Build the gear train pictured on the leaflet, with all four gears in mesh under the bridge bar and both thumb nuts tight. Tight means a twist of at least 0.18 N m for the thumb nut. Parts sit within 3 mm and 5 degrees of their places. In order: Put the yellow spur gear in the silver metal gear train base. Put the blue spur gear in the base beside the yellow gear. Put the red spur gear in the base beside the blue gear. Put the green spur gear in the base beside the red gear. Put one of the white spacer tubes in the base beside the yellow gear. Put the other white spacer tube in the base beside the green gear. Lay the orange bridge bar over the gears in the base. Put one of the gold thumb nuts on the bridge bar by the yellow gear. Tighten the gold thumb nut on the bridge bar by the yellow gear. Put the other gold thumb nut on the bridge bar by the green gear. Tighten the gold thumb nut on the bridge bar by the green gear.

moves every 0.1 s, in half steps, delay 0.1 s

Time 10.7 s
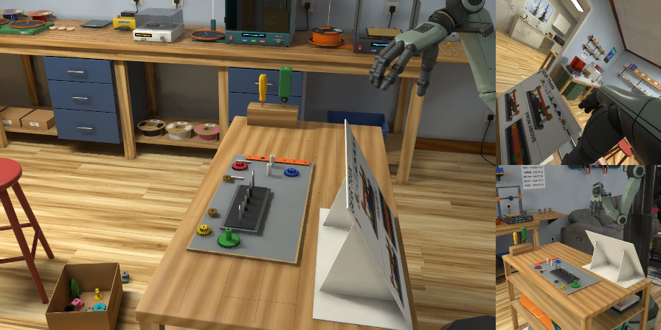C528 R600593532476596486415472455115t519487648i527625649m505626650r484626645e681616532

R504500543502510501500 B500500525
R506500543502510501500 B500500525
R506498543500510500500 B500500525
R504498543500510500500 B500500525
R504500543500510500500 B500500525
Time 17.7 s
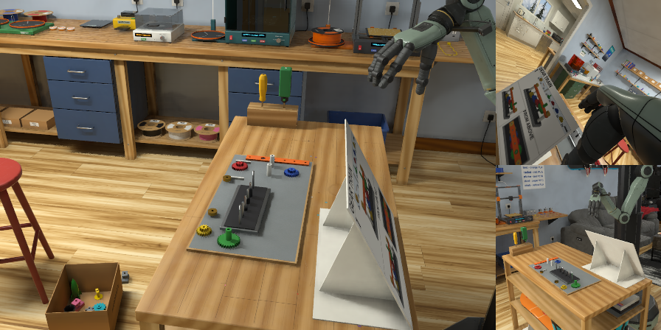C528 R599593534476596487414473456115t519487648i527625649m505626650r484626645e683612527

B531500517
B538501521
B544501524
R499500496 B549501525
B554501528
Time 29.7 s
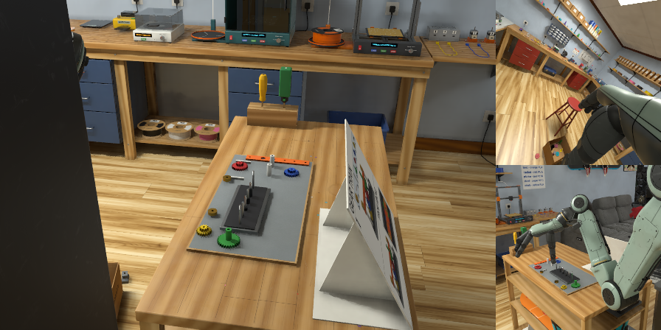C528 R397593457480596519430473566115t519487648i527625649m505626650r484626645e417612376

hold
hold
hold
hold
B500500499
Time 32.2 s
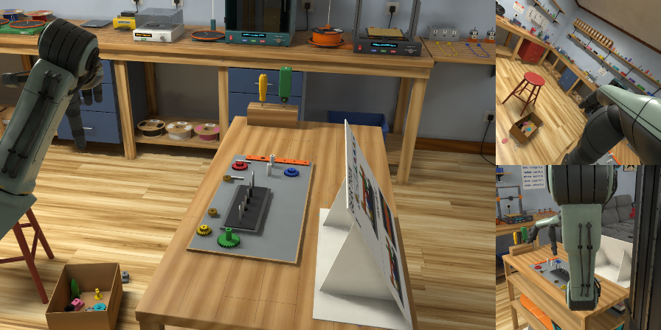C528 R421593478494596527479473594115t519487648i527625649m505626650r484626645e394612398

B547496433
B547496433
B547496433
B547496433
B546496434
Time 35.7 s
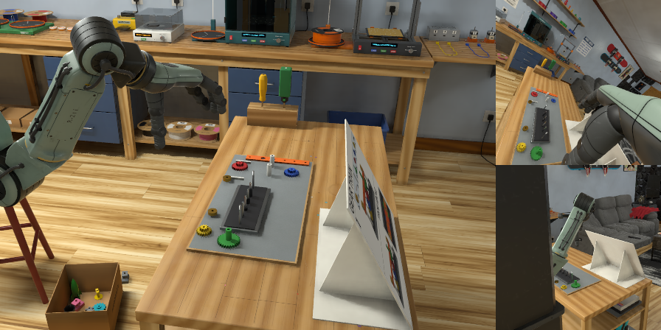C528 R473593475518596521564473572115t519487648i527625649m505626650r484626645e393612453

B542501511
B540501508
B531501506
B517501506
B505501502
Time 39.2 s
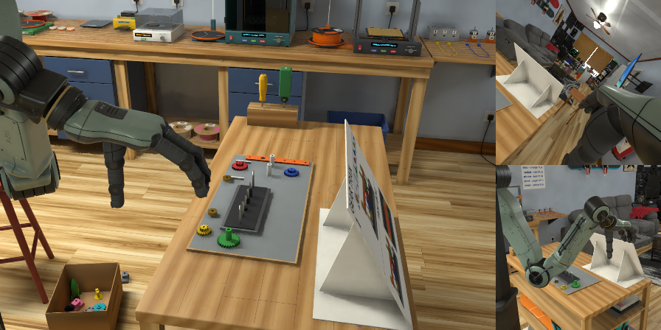C528 R470594411527596500596473499115t519487648i527625649m505626650r484626645e400612456

Ri495500500m500449485r500462497
Ri493500499m502433456r502429468
Rm503450448r502438444
Rm502480463r504469443
Rr501494467
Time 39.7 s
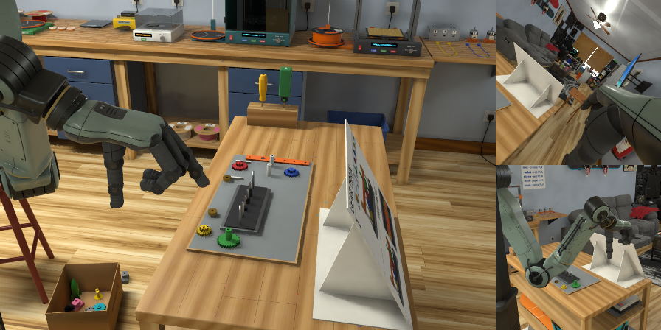C528 R470594411527596500596473499083t519487647i520625648m507554602r486550601e400612456

Rm500499493
Rm500500494
hold
hold
hold
R502506521499500502500t500502501i500492502
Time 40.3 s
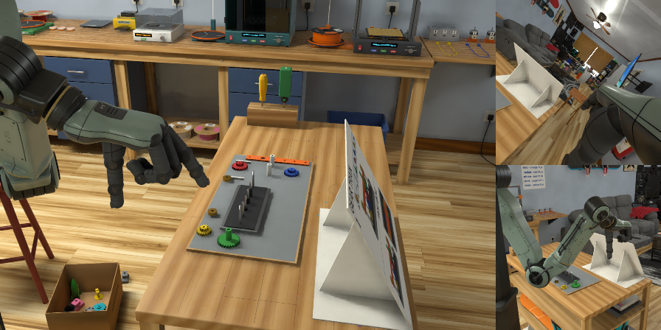C528 R470594411527596500596473499082t520487647i520625648m508552590r486549580e400612456

R506514543501500504500t500505501i500488502
R510520567500500506500t500508501i500487501
R511524582500500506500t500511501i500489500
R511526584500500506500t500510501i500490500
R509526582500500508500t500507499i500490500
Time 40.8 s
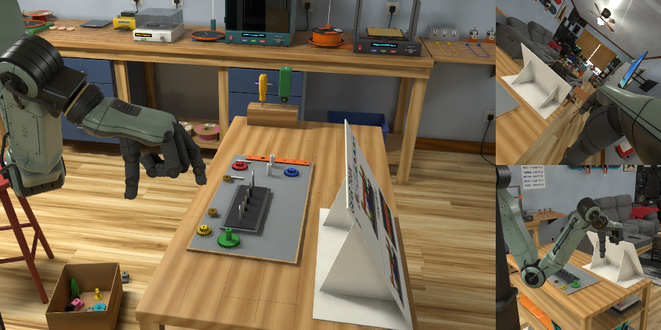C528 R472597422524597500597476499069t520493649i520611650m508552589r486549580e399615466

R511526582502500509500t500505499i500489500
R512524587502500507500t500507499i500489500
R512524589500498506500t500509500i500489500
R512524589500498506500t500510500i500495500
R510524588502500507500t500511500i500496500
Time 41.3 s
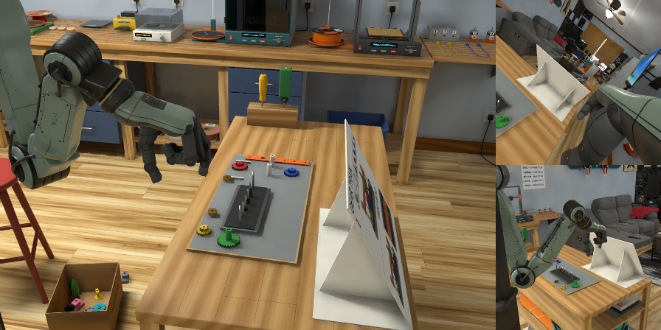C528 R475605448516599500599484499044t520508649i520592650m508552589r486549580e395619481

R506526587502500507500t500510500
R504526587500498506500t500499500
R501524588500498506500t500506499i500491499m500500499r500500498
R499524589502498507500t500501500i500499500m500500501r500500499
R499524589502498507500t500505500m500500501
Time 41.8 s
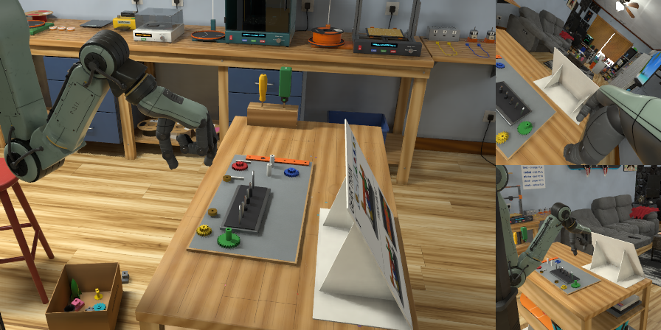C528 R477612471509600500600491499033t520518649i520588650m508552589r486549580e387621491

R498526587500498506500t499503500i499504500r500500501
R496526586500500506500t500503500
R495522580503500505500
R496518570503498505500
R498512551
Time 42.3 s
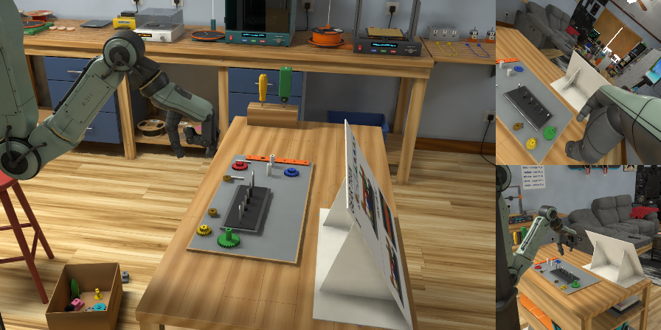C528 R476619497502600500600498500027t519524649i520588650m508552590r486549580e381621494

R500504535501498502500
R499500518
R501498504502500501500
R500500500
hold
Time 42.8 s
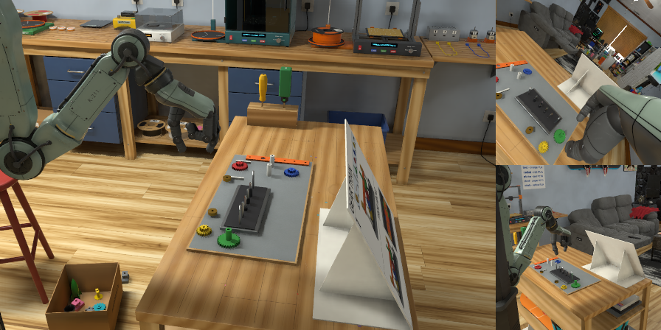C528 R475621506500600500600500501027t520524649i520588650m508552590r486549580e381621494

hold
R500508500e500508500
R500520500e500522500
R500534500e500534500
R500546500e496540499
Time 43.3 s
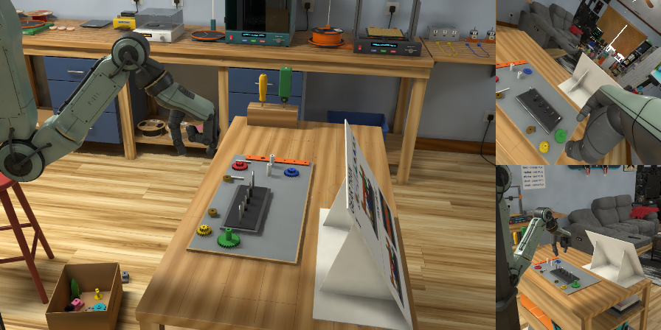C528 R475623506500600501600500501027t520524649i520588650m508552590r486549580e381623494

R500552500e492542500
R500548500e494542500
R500540500e500540500
R500538500e502540501
R500540500e500540500
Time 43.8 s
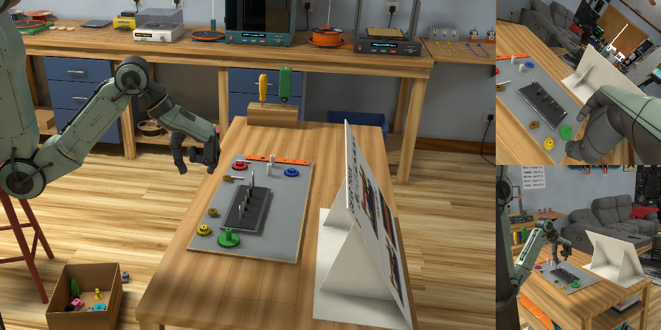C528 R475636506500600501600500501027t520524649i520588650m508552590r486549580e380634494

R500540500e500540500
R500538500e502540501
R500538500e502540501
R500536500e504540501
R500526500e512540501
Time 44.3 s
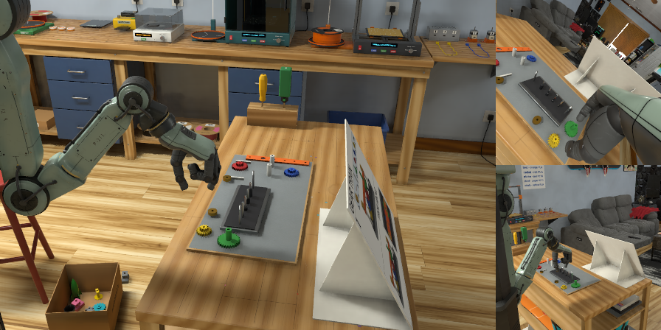C528 R475647506500600501600500501027t520524649i520588650m508552590r486549580e380646494

R500512500
hold
hold
hold
hold
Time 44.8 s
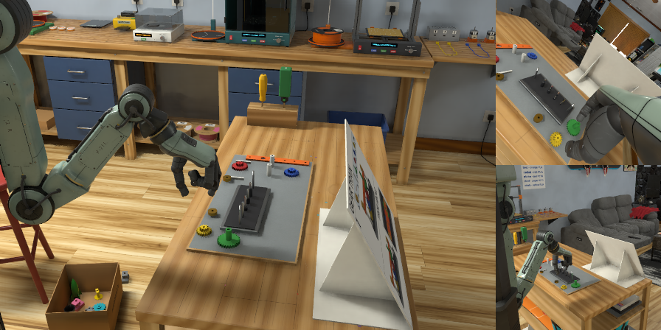C528 R475650506500600501600500501027t520524649i520588650m508552590r486549580e381651494

R500510500500498500500t500501500
R501522502500496500500t500504500i500496500
R502532501500494500500t500505500
R502538501500492500500t500505500i500496500
R504542501500490500500t500501500i500499500
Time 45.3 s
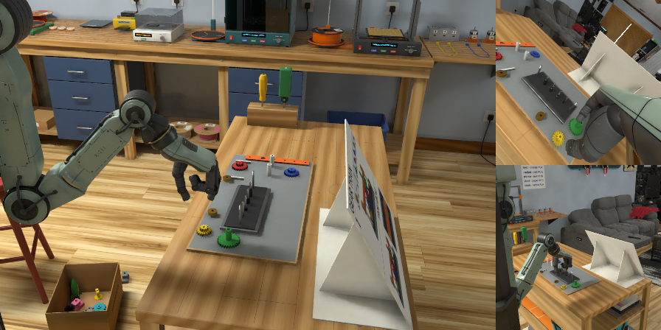C528 R476655506499600500600501504022t520527649i520586650m508552590r486549580e378651494

R504542501500490500500t500507499i501492499m500500498r500500499
R503540503501490498500t500501500i500499500m500501500r500499500
R504538501501492498500t500502500i500499500
R504538501500494500500t500498500r500500501
R502540499
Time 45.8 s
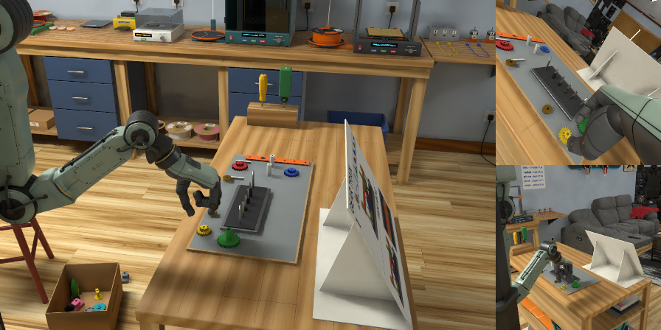C528 R477666506499600501599501513016t520532649i520583650m508553589r486548580e372650493

R500538500
R499534502501500498500
R500524500
R500516500
hold
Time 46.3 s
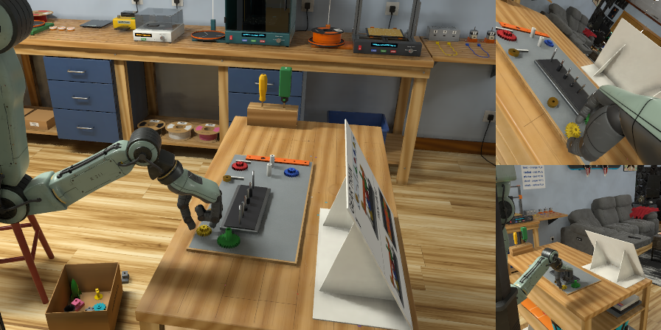C528 R477675506499600501599501514018t520531648i520583650m508553589r486548580e368650493

hold
hold
R502498499
R505496497
R504496499
hold
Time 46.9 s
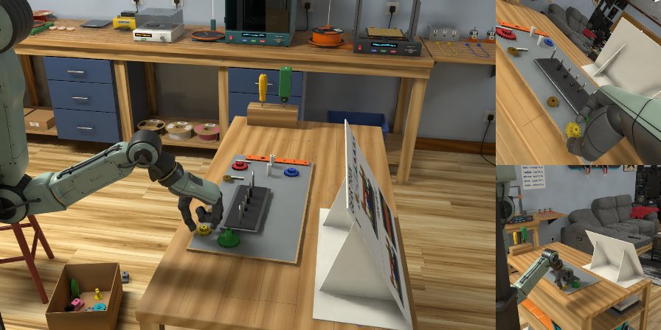C528 R477676506500600501599500514018t520531648i520583650m508553589r486548580e368650493

hold
hold
Rt500503500i500498500
Rt500504500i500496500
hold
Rt500503500i500496500
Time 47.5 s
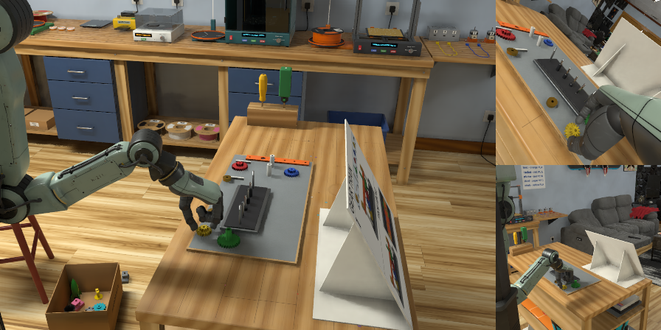C528 R478676506500600501599500514014t520534648i520580650m508553589r486548580e368650493

Rt499503500i500496500
Ri500496500
Rt500503500i501496500
Rt500503500i500496500
Rt500500501i500501500
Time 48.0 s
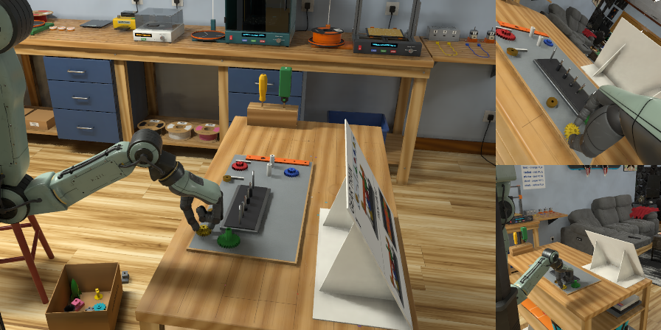C528 R478676506500600501599500514007t519537648i521575650m508553589r486548580e368650493

Rt500502499i500497499m500500499r500500499
Rt501506498i501493498m500500496r500500496
Rt501508498i501492498
Ri501492498m500500496r500500496
Rt501505499i501495499m500500496r500500497
Rm500500496r500500497
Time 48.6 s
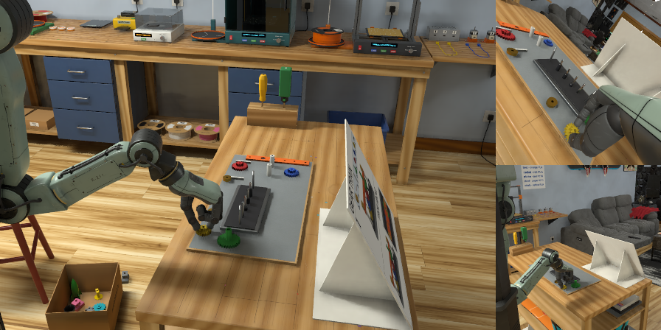C528 R478676506500600501599500514005t519539648i521573650m508553585r486548576e368650493

Rm500500496r500501497
hold
Rt500502499i500498499m500500499r500500499
Rt499500500i499500500m500500502r500499502
Rt500499500i500501500
hold
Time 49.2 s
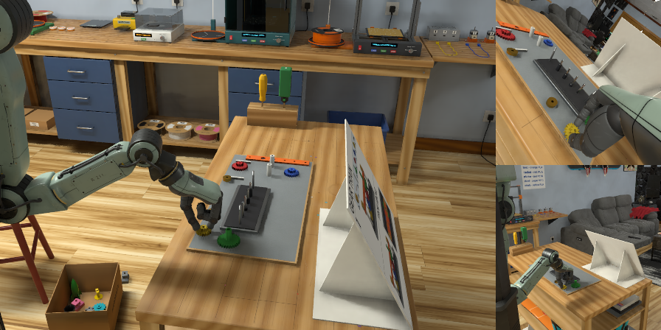C528 R478676506500600501599500514006t519538648i521574650m508553581r486549573e368650493

Rt500499500i500501500
Rt500499500i500501500
Rt501497500i500502500
hold
Rt500499500m500500502r500500501
Ri499501500m500499504r500500503
Rt499500500i499501500m500499504r500500504
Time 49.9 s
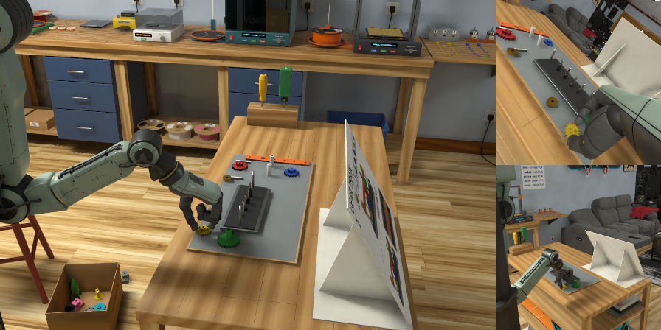C528 R478676506500600501599500514011t520534648i521577650m508553583r486548574e368650493

Rt500499500m500499504r500500504
Rm500500503
R498502499
hold
R501502498m500500501
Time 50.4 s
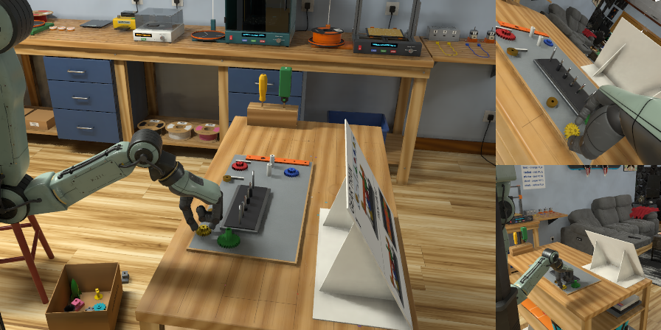C528 R478676506500600501599500514012t519534648i520578650m508552589r486548579e368650493

R502502499
R502502501
hold
R500502500
hold
hold
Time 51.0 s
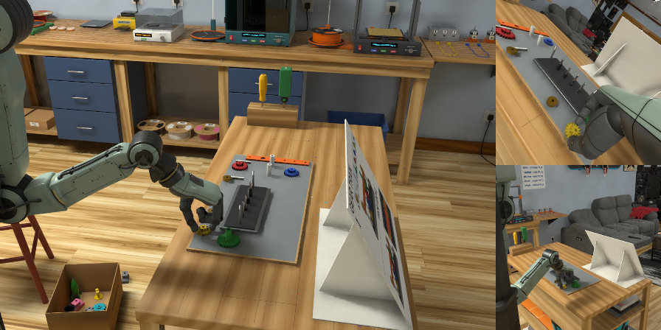C528 R478676506500600501599500514012t519534648i521579650m508552590r486548579e368650493

hold
Ri500501500
hold
hold
R500500500
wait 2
Rt500503500i500497500
Rt500504500i500495500
hold
R500500500t500501500i501495500
Rt500499500i501494500
Rt500501500i500498500
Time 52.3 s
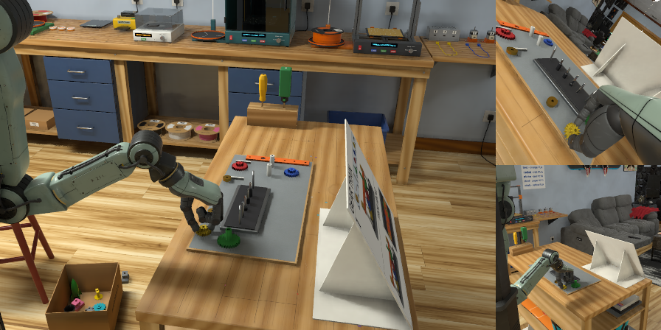C528 R478676506500600501599500514008t519536649i521575650m508552590r486548579e368650493

Rt501506499i501495498m500500498r500500499
Rt501511497i501493497m500499496r500500496
Ri501492497
R500500500i501491498m500500496r500500496
Rm500500496r500500497
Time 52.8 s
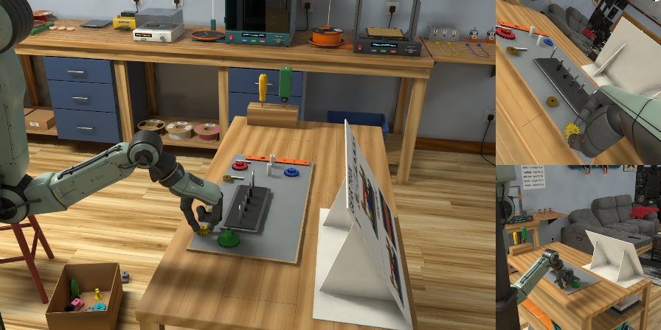C528 R478676506500600501599500514006t520537648i521574650m508551586r486548576e368650493

R500498500t500505499i501493498m500500496r500501497
Rt500504499i501494498m500500496r500501497
hold
Rt500504499i500496499m500501499r500501499
R500498500r500501500
R501498498m500501501r500500501
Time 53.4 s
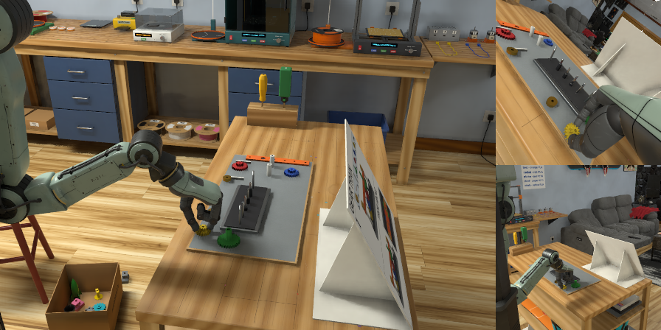C528 R478676506500600501599500514007t519536648i521574650m508552580r486550571e368650493

R501498498
R500496500
hold
hold
hold
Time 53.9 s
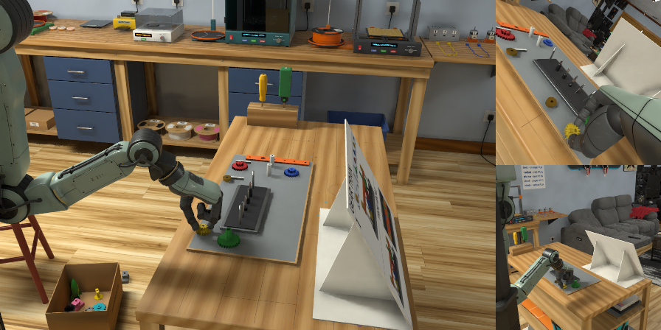C528 R478675506500600501599500514008t519537648i521574650m508553581r486550572e369650493

R500492500
R499482502
R499474502
R502468501
R502466501
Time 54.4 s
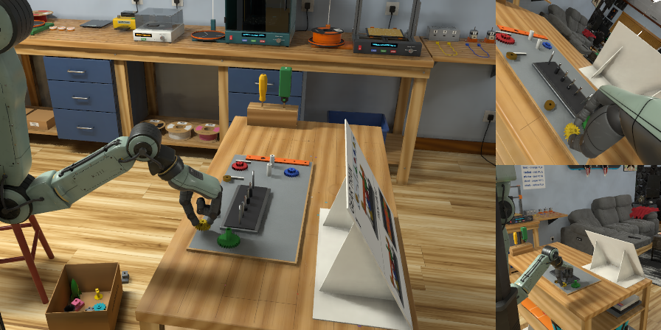C528 R478671506500600501599500514008t519537648i521574650m508553581r486550572e370650493

R504466501
R507468504499498502500
R511472505500496500500
R516476509500494500500
R522478511500492500500
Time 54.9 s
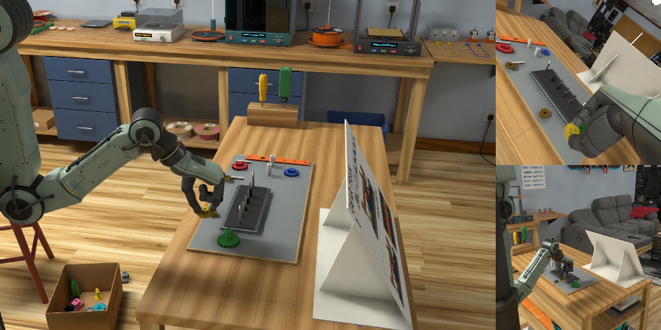C528 R480662507500600500599500516008t519537648i521574650m508553581r486550572e377651494

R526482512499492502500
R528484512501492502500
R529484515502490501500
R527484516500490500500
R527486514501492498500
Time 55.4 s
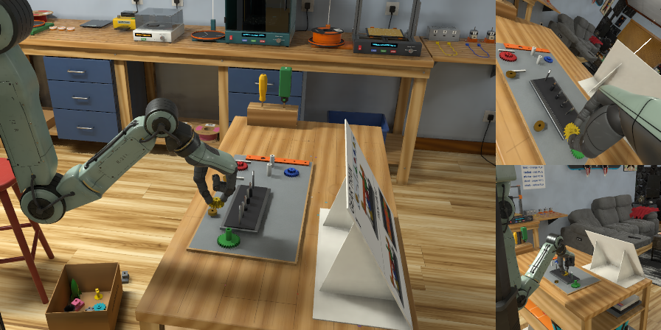C528 R487657511499600501597501525008t519537648i521574650m508553581r486550572e388650494

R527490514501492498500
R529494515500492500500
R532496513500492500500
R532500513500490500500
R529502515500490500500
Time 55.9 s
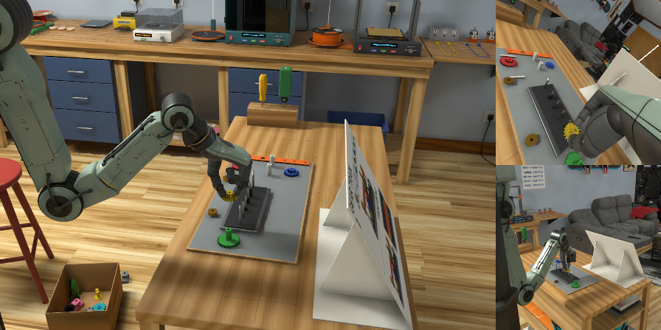C528 R495655514499600500595501532008t519537648i521574650m508553581r486550572e398649495

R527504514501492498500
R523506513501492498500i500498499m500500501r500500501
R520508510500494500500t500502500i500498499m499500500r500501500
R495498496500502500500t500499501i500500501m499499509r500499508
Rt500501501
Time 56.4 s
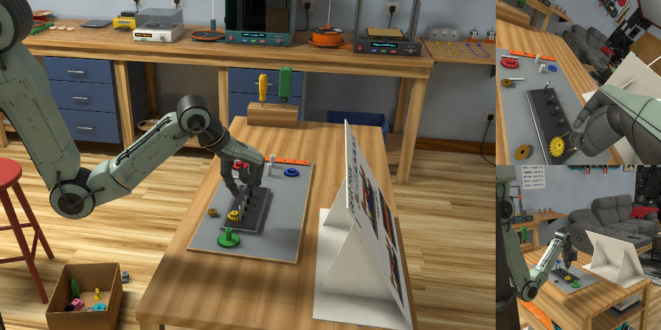C528 R501657518499600500592501539001t520541647i522569649m508553582r486550573e405648496

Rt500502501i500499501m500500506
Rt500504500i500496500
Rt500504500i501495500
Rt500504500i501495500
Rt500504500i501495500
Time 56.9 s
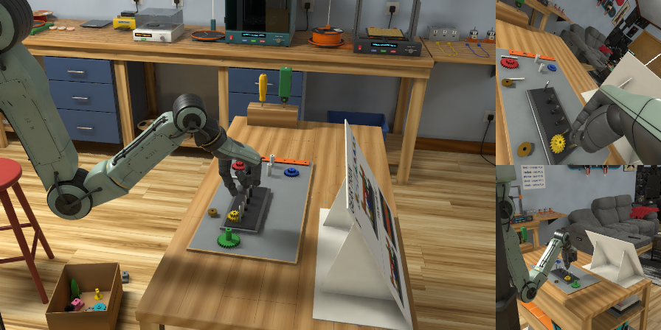C528 R500656517499600500593501537000t520544648i522566650m508552589r486549580e403648495

Ri500495499
Rt499493502i498511502
Rt499477504i497533504
Rt500458502i497547501
Rt501458499i499542497
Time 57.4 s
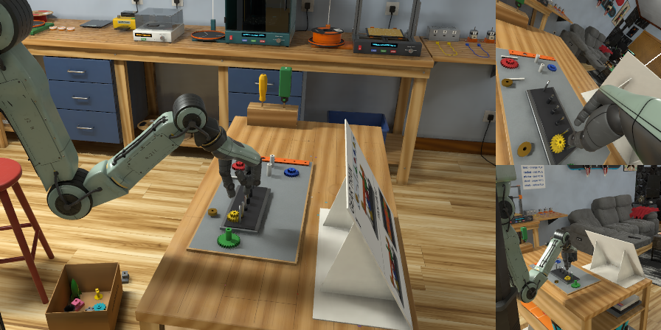C528 R500656517499600500593501537019t519531652i520587654m508552589r486549580e403648495

Rt501468496
Rt500479495
Rt500489497i501510497
Ri500507498
hold
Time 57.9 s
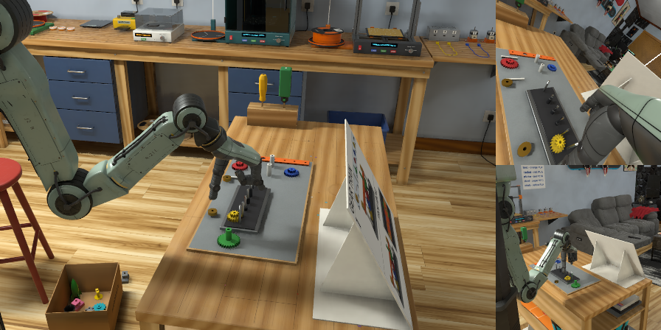C528 R500656517499600500593501537078t520489648i520620650m508552589r486549580e403648495

hold
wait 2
Rt500506501i500499500
Rt500510501i500495501
Rt500511501i500493501
Rt500511500i500491501
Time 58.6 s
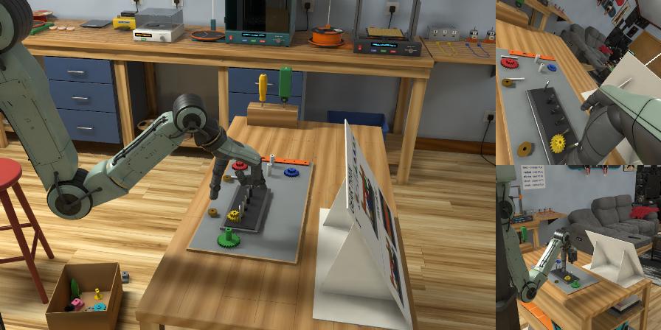C528 R500656517499600500593501537075t520493648i519622649m508552589r486549580e403648495

Rt500510500i500490500
Rt500511500i500490500
Rt500509497i500490500
Rt500510490i500490496
Rt501511483i500490490
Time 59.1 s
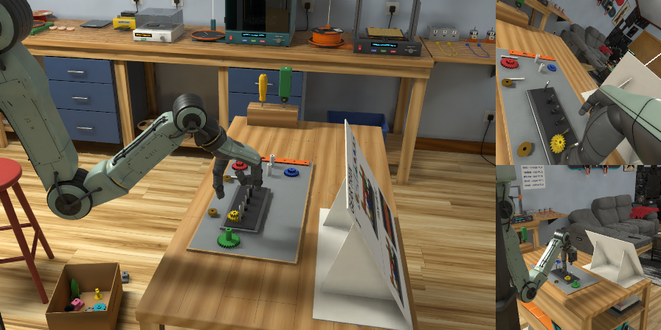C528 R500656517499600500593501537049t520510648i520606650m508552589r486549580e403648495

Ri501491486
Rt501506490i502491485
Rt501506496i502491491
Rt501507498i502491496
Rt501502499i501497499
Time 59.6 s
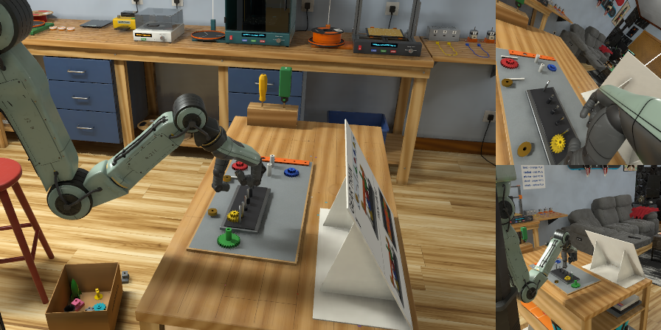C528 R500656517499600500593501537027t522524629i522588631m508552589r486549580e403648495

Ri500497500
Rt500499500
Rt500503500
Rt500502499i500498499r500500499
Rt500501500i500499500
